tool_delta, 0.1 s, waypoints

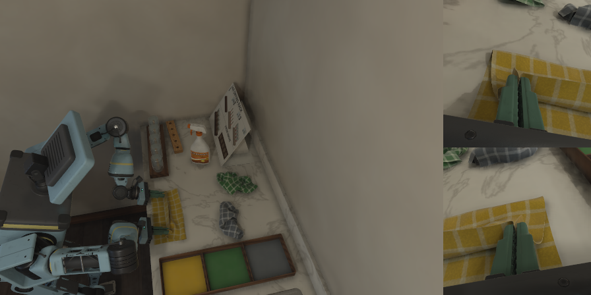R -247 1364 800, 90 39 20, 22 0 -98, 2. L -292 1363 1007, 90 39 21, 23 0 -97, 2. Base. Camera 1396, 1 71 70, 100 -1 0

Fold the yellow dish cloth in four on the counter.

R503501490500500500499 L502500491500500500498 B500500500
